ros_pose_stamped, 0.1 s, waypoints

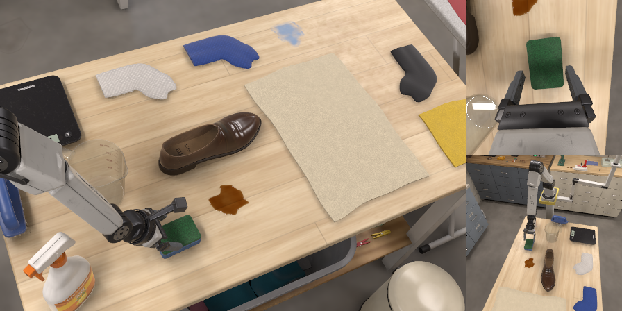R 578 -63 61, 60 4 -80, 7 -100 0, 68. Camera 395 -514 1165, 30 44 -85, 90 -42 10
pose: {position: {x: 0.5783, y: -0.0635, z: 0.0606}, orientation: {x: -0.947, y: -0.032, z: -0.319, w: 0.009}}
gripper: {position: 0.0680}

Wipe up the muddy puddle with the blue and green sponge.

pose: {position: {x: 0.5806, y: -0.0650, z: 0.0386}, orientation: {x: -0.947, y: -0.032, z: -0.319, w: 0.009}}
